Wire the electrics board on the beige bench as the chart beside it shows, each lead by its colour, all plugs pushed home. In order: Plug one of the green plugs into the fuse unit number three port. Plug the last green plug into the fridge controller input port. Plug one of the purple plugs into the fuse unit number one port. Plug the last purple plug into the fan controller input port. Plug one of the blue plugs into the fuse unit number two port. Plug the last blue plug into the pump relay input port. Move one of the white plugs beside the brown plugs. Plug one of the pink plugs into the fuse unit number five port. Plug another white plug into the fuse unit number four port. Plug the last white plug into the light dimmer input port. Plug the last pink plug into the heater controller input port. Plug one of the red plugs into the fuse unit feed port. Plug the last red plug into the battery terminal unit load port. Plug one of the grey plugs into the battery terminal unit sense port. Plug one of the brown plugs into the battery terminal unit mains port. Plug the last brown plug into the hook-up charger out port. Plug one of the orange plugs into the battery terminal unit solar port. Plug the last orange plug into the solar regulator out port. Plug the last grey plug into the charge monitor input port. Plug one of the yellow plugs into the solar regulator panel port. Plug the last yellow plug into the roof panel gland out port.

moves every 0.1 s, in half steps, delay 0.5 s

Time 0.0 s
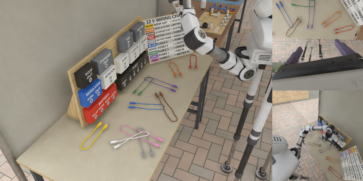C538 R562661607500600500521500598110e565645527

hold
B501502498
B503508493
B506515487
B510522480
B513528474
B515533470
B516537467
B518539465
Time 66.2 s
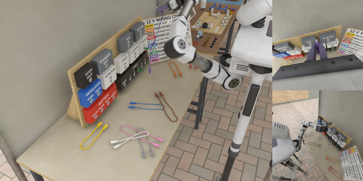C538 R525635607423549541547500589012e539646508

R500498497
R497498492501498502500
R496498488
R496496488500498500500
R496496488500498500500
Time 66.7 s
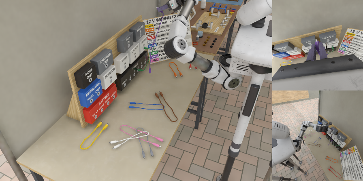C538 R525635607423549541547500589012e539646508

R496496488500496500500
R496496488
R496496488498498501500
R496496488500498503500
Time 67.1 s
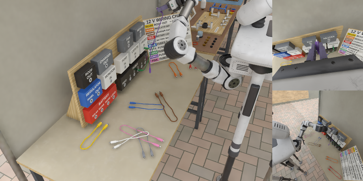C538 R524634605422548540546500589012e538646507

R498496487501498502500
R498496487500498500500
R496496488500496500500
R496496488
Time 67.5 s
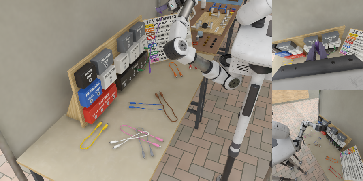C538 R523634603421548539544500590012e539646505

R496496488500498500500
R496494488500498500500
R496494488501498502500
R498496487501498502500
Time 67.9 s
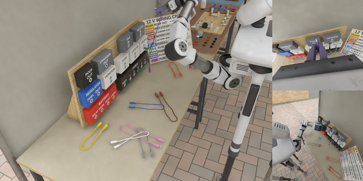C538 R522634600420547537542500591012e539646503

R498496487500496500500
R496496488
R502498499500500500500
hold
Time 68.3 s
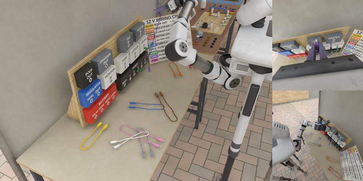C538 R520633598419546536541500591012e539646501

hold
hold
hold
hold
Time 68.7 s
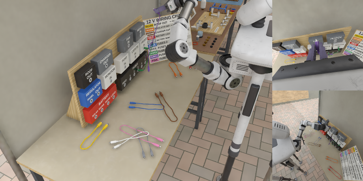C538 R520633596418546535539500592012e539646500

hold
hold
hold
hold
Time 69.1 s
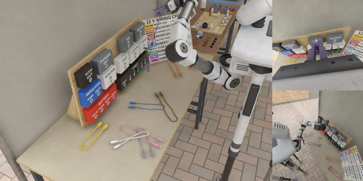C538 R520633597418546535539500592012e539646500

hold
hold
hold
hold
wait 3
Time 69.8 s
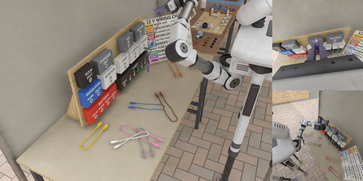C538 R520633597418546535539500592012e539646500

hold
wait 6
R497506492499496498500
R492518483498492497500
R488530474496488495500
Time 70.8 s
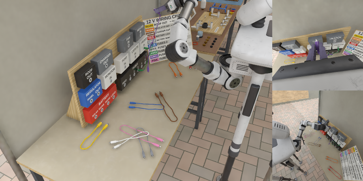C538 R520633597418546535539500592012e539646500

R483542468498484494500
R482546466498484494500
R483544468497484492500
R482544466497480492500e496512491
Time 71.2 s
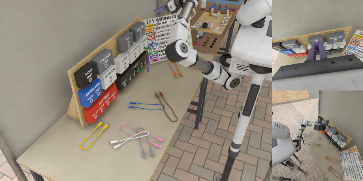C538 R519634596418547533538500593012e539646500

R480544467498480491500
R479544466498478491500
R479544466498476491500
R482542466500476493500
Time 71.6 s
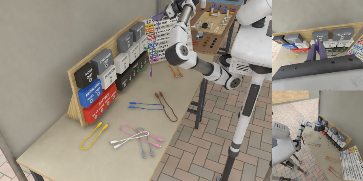C538 R516643589417550523527500596012e539648497

R482542466500478493500
R480544467500478493500
R480544467500476493500e490516497
R480544467501476492500
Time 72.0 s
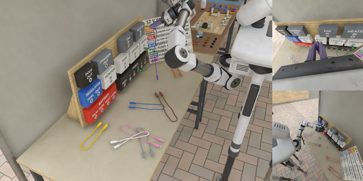C538 R511652582418556510512500599012e538650494

R482546466501478492500
R481544464501478492500e502504486
R482544466501476492500
R484544469501476492500e503500490
